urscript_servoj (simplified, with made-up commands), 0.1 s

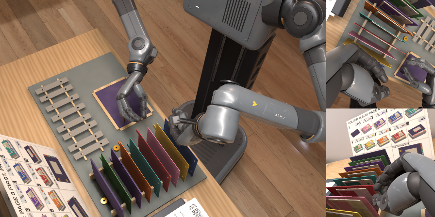R joints 0 56 -56 125 -40 -31 149, 435 -35 139, 28 82 -50, 95 -31 2, 5, tips 17 37 122, 24 58 124, 6 59 124, -14 60 121. L joints 30 57 -23 125 99 -91 111, 431 85 257, -50 -79 -36, -34 -20 92, 5, tips 17 -36 124, 24 -58 124, 6 -58 124, -14 -58 121. Torso joints 730. Camera 903 357 1091, -47 -31 -83, -63 77 6
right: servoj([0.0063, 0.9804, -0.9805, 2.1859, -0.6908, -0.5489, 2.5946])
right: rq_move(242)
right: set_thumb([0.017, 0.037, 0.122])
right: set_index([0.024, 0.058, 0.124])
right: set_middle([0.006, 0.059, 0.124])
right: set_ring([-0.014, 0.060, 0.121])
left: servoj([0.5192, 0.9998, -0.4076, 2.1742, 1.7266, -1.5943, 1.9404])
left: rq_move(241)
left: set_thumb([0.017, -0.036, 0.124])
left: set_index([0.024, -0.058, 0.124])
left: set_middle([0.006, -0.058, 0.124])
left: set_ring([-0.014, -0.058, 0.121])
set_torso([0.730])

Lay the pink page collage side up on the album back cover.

right: servoj([0.0084, 0.9138, -0.9998, 2.1526, -0.7208, -0.5885, 2.5807])
right: rq_move(246)
right: set_thumb([0.017, 0.039, 0.122])
right: set_index([0.024, 0.057, 0.124])
right: set_middle([0.006, 0.058, 0.124])
left: servoj([0.5215, 0.9997, -0.4063, 2.1742, 1.7283, -1.5960, 1.9422])
left: set_thumb([0.017, -0.036, 0.123])
left: set_index([0.024, -0.057, 0.124])
left: set_middle([0.006, -0.058, 0.125])
set_torso([0.729])
